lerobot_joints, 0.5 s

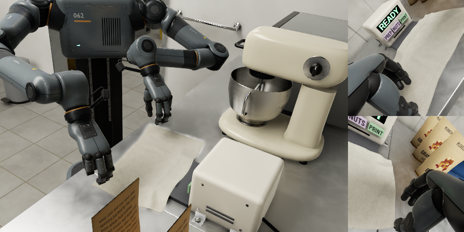R joints 73 36 -60 59 -112 56 -165, 719 -30 955, 0 0 -100, 93 37 1, 35, tips 17 21 124, 26 73 125, 6 73 124, -13 40 67. L joints 35 58 -49 140 28 -105 94, 475 159 954, 0 0 -100, -91 -42 0, 36, tips 17 -21 124, 26 -73 125, 6 -73 124, -13 -40 67. Torso joints 641. Camera 1347 -31 1495, -82 24 -51, 24 97 7
{"right_j1.pos": 73.0, "right_j2.pos": 35.9, "right_j3.pos": -59.7, "right_j4.pos": 58.7, "right_j5.pos": -111.8, "right_j6.pos": 55.6, "right_j7.pos": -164.6, "right_grip.pos": 37, "right_thumb_x.pos": 17.0, "right_thumb_y.pos": 20.7, "right_thumb_z.pos": 123.9, "right_index_x.pos": 25.9, "right_index_y.pos": 72.7, "right_index_z.pos": 124.7, "right_middle_x.pos": 5.6, "right_middle_y.pos": 72.6, "right_middle_z.pos": 124.5, "right_ring_x.pos": -13.1, "right_ring_y.pos": 40.3, "right_ring_z.pos": 66.8, "left_j1.pos": 34.6, "left_j2.pos": 58.2, "left_j3.pos": -49.4, "left_j4.pos": 139.6, "left_j5.pos": 27.5, "left_j6.pos": -105.2, "left_j7.pos": 94.3, "left_grip.pos": 37, "left_thumb_x.pos": 17.1, "left_thumb_y.pos": -20.7, "left_thumb_z.pos": 123.9, "left_index_x.pos": 25.9, "left_index_y.pos": -72.5, "left_index_z.pos": 124.6, "left_middle_x.pos": 5.6, "left_middle_y.pos": -73.3, "left_middle_z.pos": 124.4, "left_ring_x.pos": -13.1, "left_ring_y.pos": -40.3, "left_ring_z.pos": 66.8, "t1.pos": 641.3}

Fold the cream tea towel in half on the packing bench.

{"right_j1.pos": 71.0, "right_j2.pos": 32.6, "right_j3.pos": -62.0, "right_j4.pos": 56.7, "right_j5.pos": -114.3, "right_j6.pos": 51.8, "right_j7.pos": -163.3, "right_grip.pos": 37, "right_thumb_x.pos": 17.1, "right_thumb_y.pos": 20.5, "right_thumb_z.pos": 123.9, "right_index_x.pos": 25.8, "right_index_y.pos": 73.3, "right_index_z.pos": 124.6, "right_middle_x.pos": 5.6, "right_middle_y.pos": 72.4, "right_middle_z.pos": 124.6, "right_ring_x.pos": -13.1, "right_ring_y.pos": 40.3, "right_ring_z.pos": 66.4, "left_j1.pos": 30.7, "left_j2.pos": 58.3, "left_j3.pos": -53.9, "left_j4.pos": 136.7, "left_j5.pos": 20.5, "left_j6.pos": -99.3, "left_j7.pos": 95.3, "left_grip.pos": 37, "left_thumb_x.pos": 17.2, "left_thumb_y.pos": -20.5, "left_thumb_z.pos": 123.9, "left_index_x.pos": 25.8, "left_index_y.pos": -72.8, "left_index_z.pos": 125.1, "left_middle_x.pos": 5.6, "left_middle_y.pos": -73.6, "left_middle_z.pos": 124.5, "left_ring_x.pos": -13.1, "left_ring_y.pos": -39.7, "left_ring_z.pos": 66.8, "t1.pos": 641.3}
